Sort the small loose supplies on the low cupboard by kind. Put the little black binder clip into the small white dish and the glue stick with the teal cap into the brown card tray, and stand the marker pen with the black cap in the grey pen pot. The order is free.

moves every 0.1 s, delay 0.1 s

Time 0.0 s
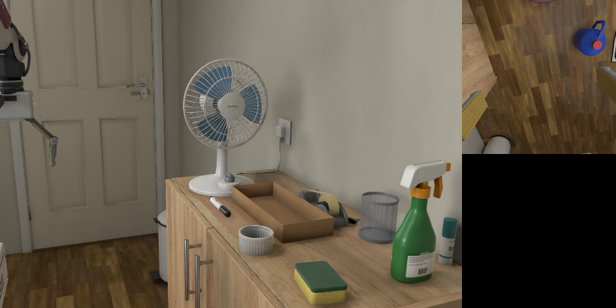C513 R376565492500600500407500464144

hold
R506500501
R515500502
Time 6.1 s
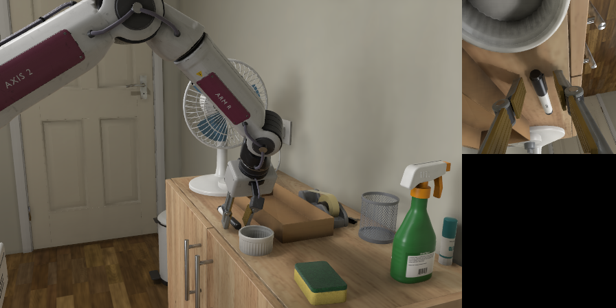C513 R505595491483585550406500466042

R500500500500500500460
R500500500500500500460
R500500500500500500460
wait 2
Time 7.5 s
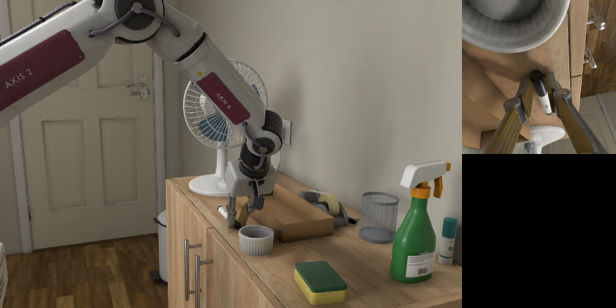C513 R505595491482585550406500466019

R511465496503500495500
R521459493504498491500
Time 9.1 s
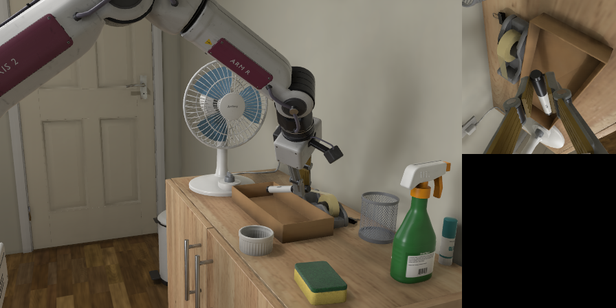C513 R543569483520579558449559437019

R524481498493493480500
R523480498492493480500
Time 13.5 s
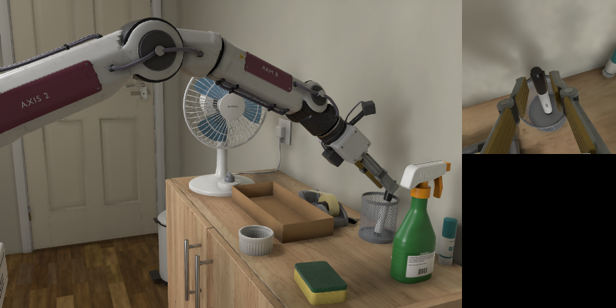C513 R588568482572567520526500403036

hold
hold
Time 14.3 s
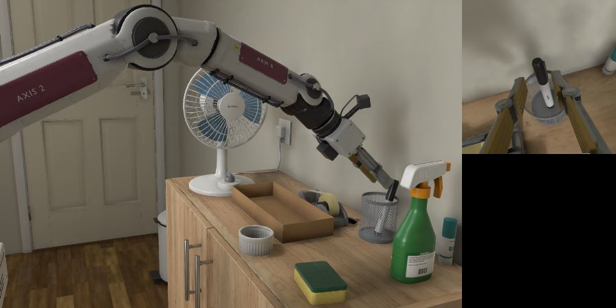C513 R582564484570568522530500405036

R485516549497488506500
R495531545498491505500
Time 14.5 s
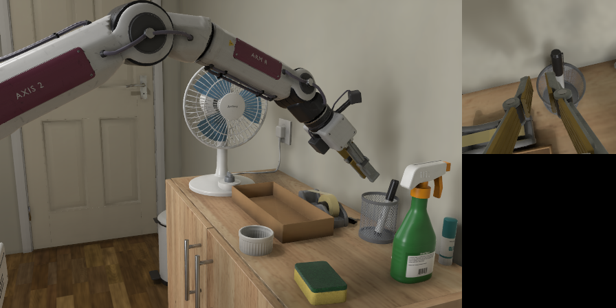C513 R578565492566571525536500407020

R502539537499494503500
R504541525
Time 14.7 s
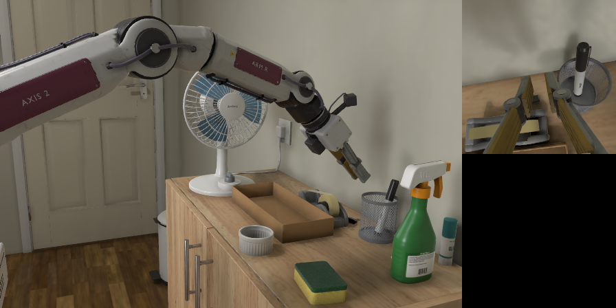C513 R577570500562573527541499409020

R505535514
R504522506
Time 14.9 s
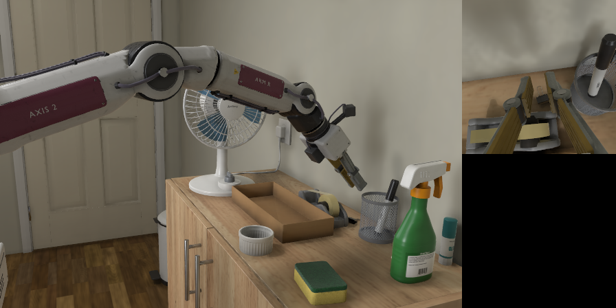C513 R578575503561574528542500409020

hold
hold
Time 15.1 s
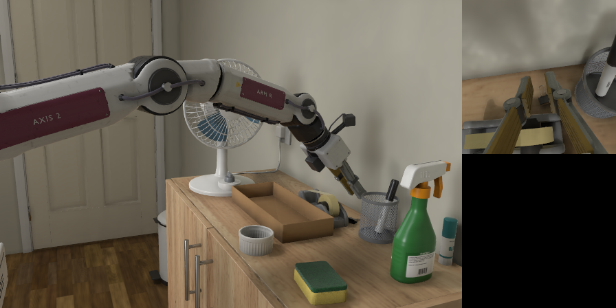C513 R579580504561574528542500409020

hold
hold
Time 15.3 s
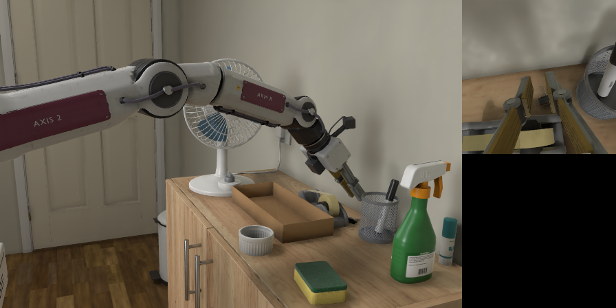C513 R579581505561574529543500410019

hold
R502509501
R504519503
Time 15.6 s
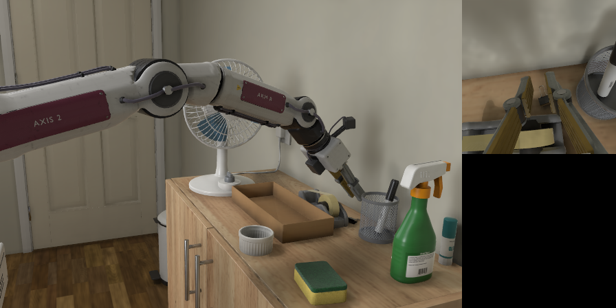C513 R579581505561574529543500410019

R507528505
R508530505500501500500
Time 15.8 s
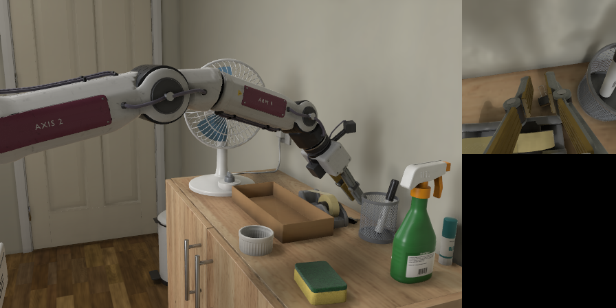C513 R580585505561574529542500409020

R507527504
R504522502
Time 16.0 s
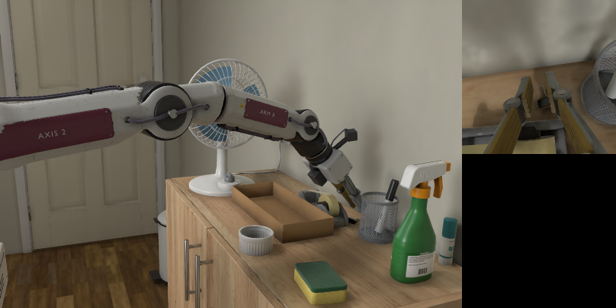C513 R581590506561574528542500409020

R503516502
R502513501
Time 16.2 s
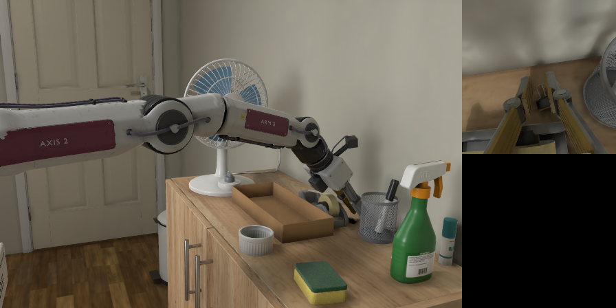C513 R582594506561574528542500409019

R501509501
hold
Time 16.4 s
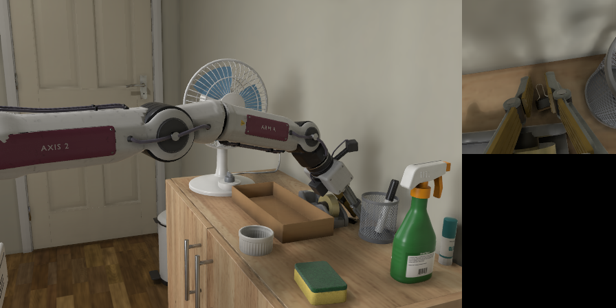C513 R582595507561574528542500409019

hold
hold
R500501500
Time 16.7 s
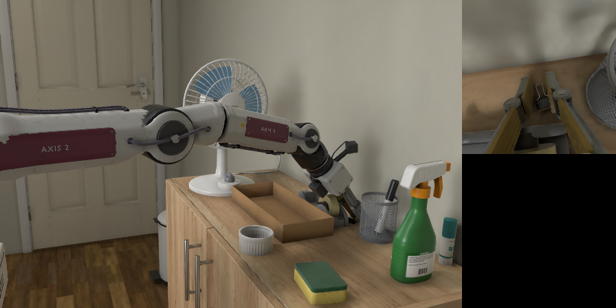C513 R582596507561574528542500409019

R500502500500500500481
hold
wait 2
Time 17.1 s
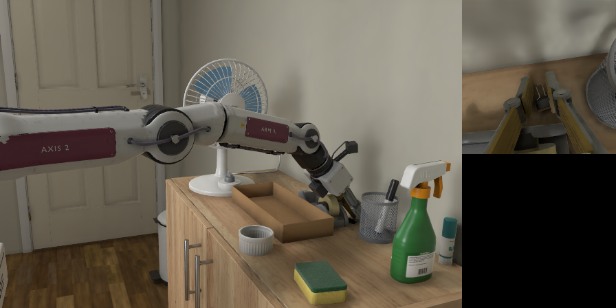C513 R582596507561574528542500409010

hold
hold
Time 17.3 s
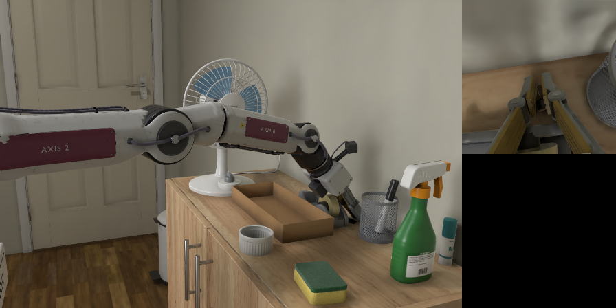C513 R582596507561574528542500409010

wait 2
R501492498
R500481497
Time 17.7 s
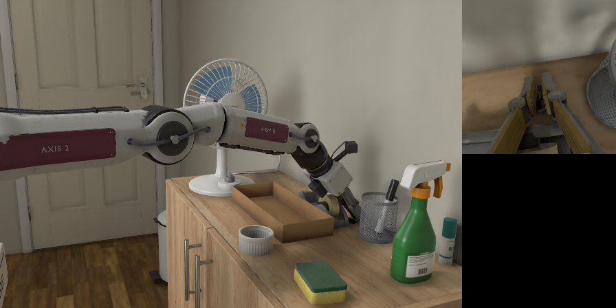C513 R582596507561574528542500409010

R499463497501500499500
R496452495500501499500
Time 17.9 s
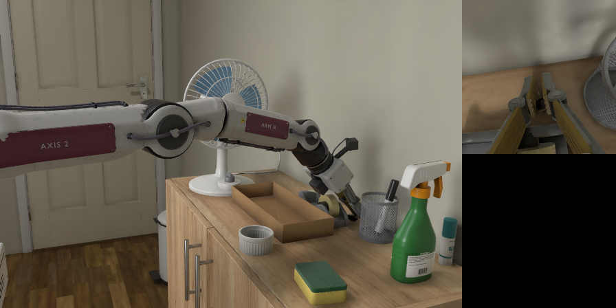C513 R582592506562574528542500409010

R491452490
R485458486499502500500
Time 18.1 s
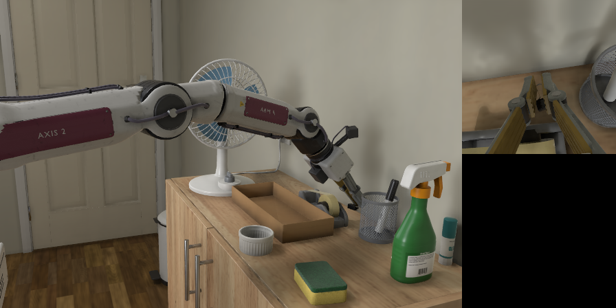C513 R582584505562573528541500409009

R480466482499503501500
R473476479499504502500
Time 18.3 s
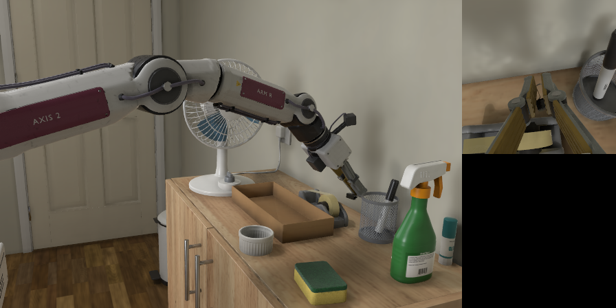C513 R578576502563573527540499408009

R468485477498504503500
R463492475498504503500
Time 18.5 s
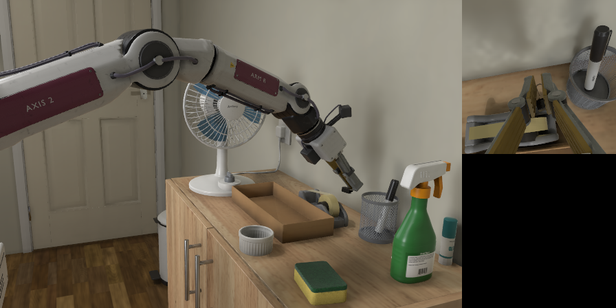C513 R574573499563573526538499408010

R458497473498505503500
R453500471499505503500
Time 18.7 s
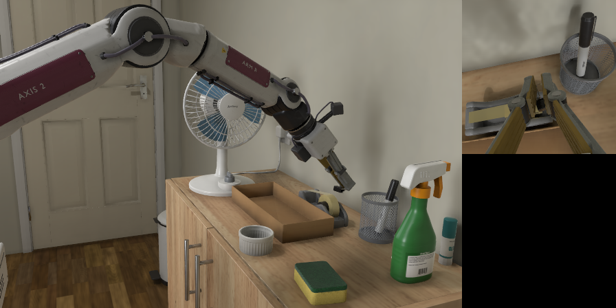C513 R568572495563574524536499407010

R449502470499505504500
R447503469499505504500
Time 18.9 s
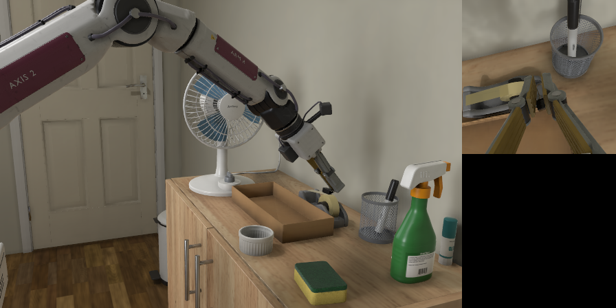C513 R560572490562575522533499406010

R446503469499506505500
R445503468499506505500
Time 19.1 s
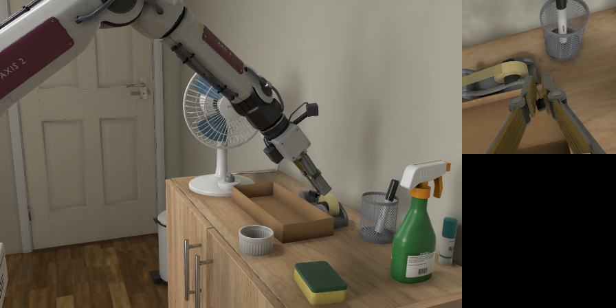C513 R551572485561576520531500405010

R445503468499507504500
R445504468499507504500
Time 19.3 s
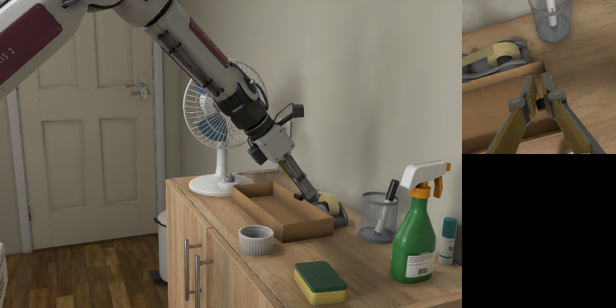C513 R542572480560578518528500404010

R445504468499506503500
R446505468499505503500
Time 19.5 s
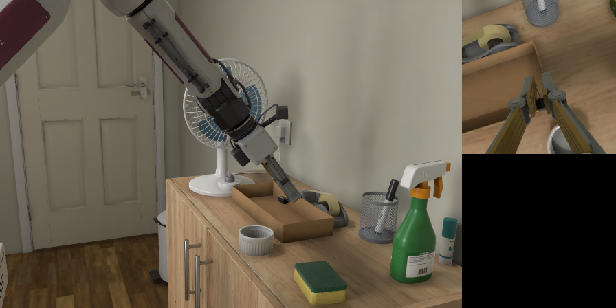C513 R530573473559579515523501403010

R448507469499504503500
R455511474499503503500
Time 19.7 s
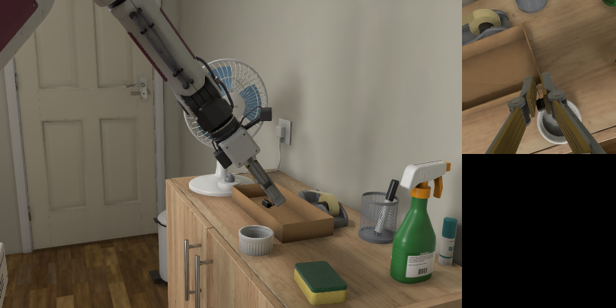C513 R521574468559580513521501402010

R468517482499502503500
R482519489
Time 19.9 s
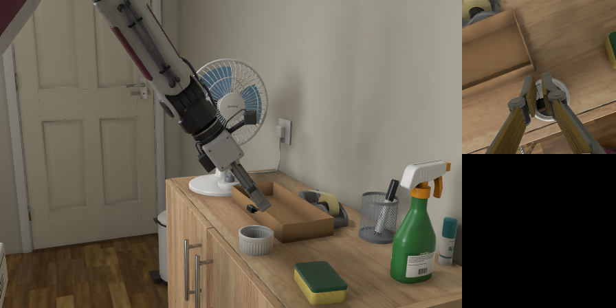C513 R515576465557581512520501402010

R493515495499501502500
hold
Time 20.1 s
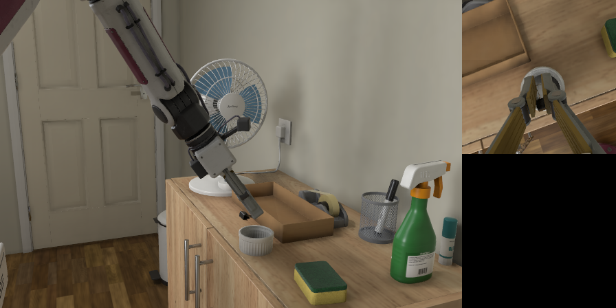C513 R513579463557582511519500402010

hold
R500501500
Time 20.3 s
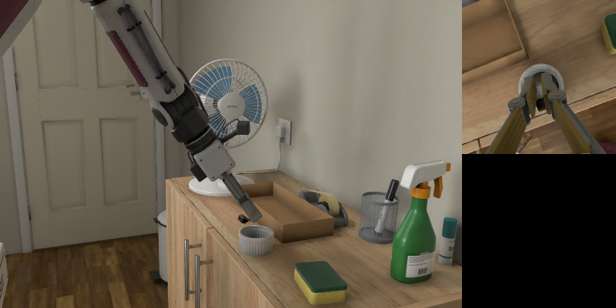C513 R513580463556582511519500402010

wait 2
R504507501
R507514502
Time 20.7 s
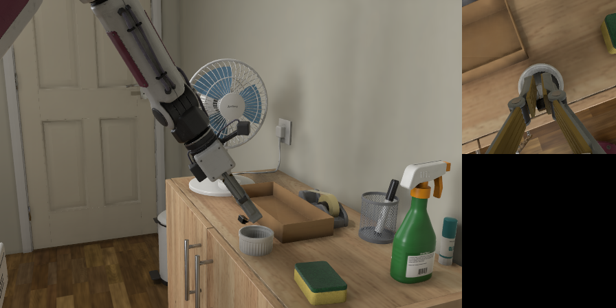C513 R513580463556582511519500402010

R508521503
R506524503
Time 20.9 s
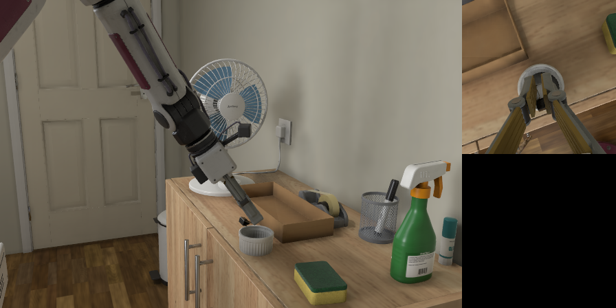C513 R514583464556582511519500402010

R504524502
R502522501
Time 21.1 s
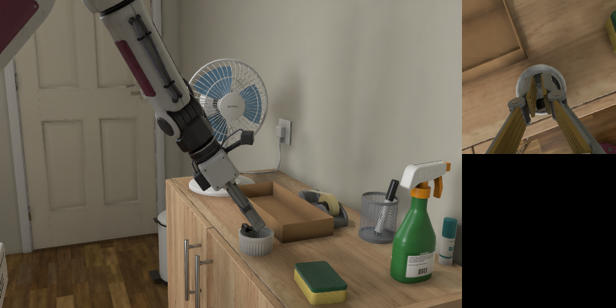C513 R515587464556582511519500402010

R501518500
R500514500
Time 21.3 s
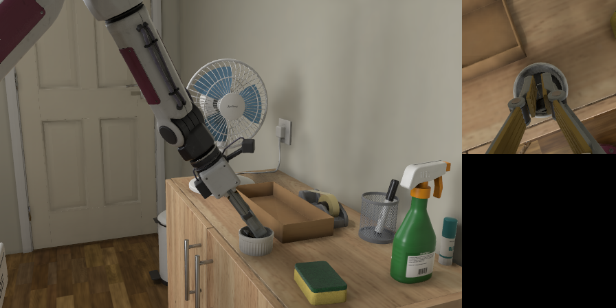C513 R515590464556582511519500402010

hold
R500504500
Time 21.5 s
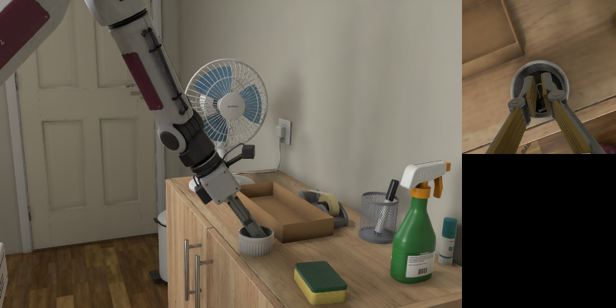C513 R515592464556582511519500402010

R500501500
hold
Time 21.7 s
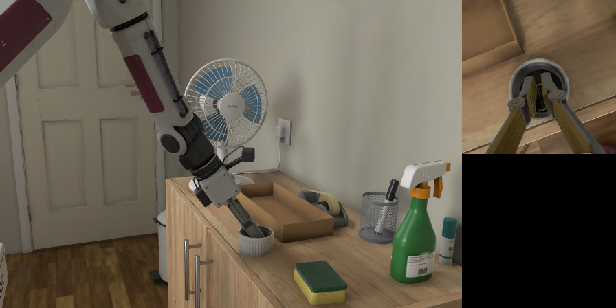C513 R515593464556582511519500402010

hold
R500500500500500500514
R500500500500500500505
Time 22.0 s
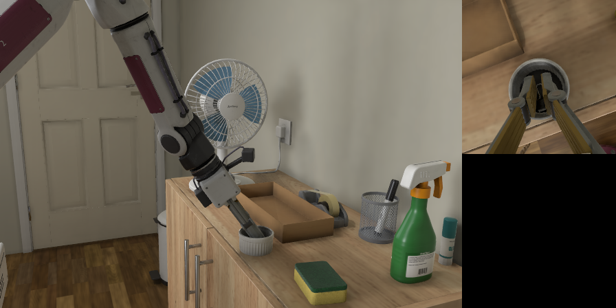C513 R515594464556582511519500402010

hold
hold
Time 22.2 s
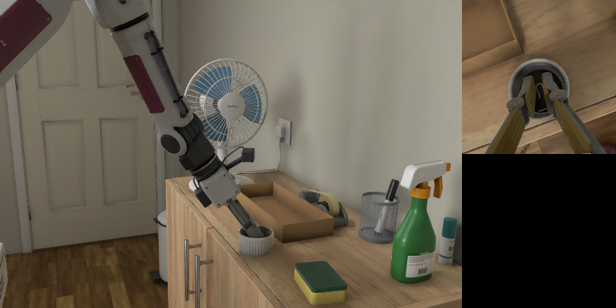C513 R515594464556582511519500402024

hold
hold
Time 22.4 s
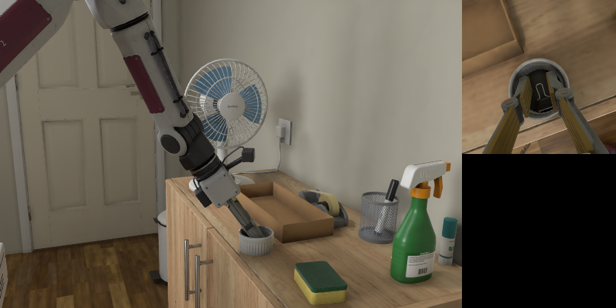C513 R515594464556582511519500402015

hold
hold
R497491499500500499500
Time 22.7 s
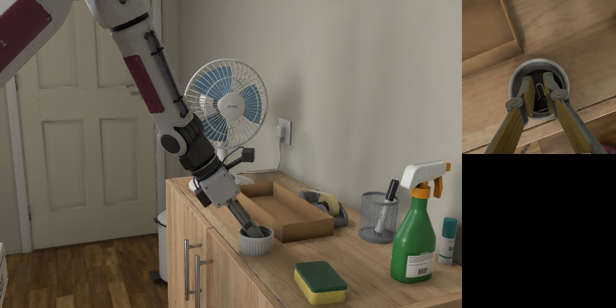C513 R515594464556582511519500402015

R494481499
R492467498501500498500
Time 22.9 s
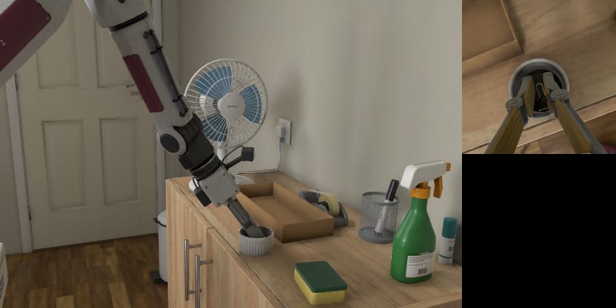C513 R515592464557582511519500402015

R494459498502500498500
R506457496502501496500
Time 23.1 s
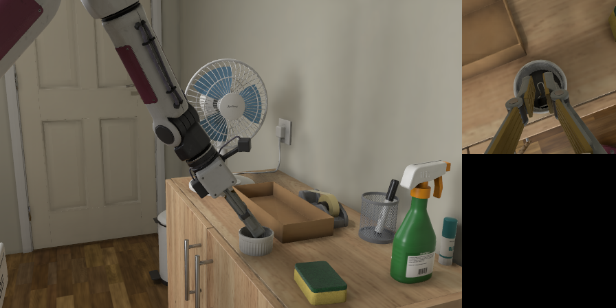C513 R513584464558581512519501402015

R522459495502502494506
R539464494501505492500
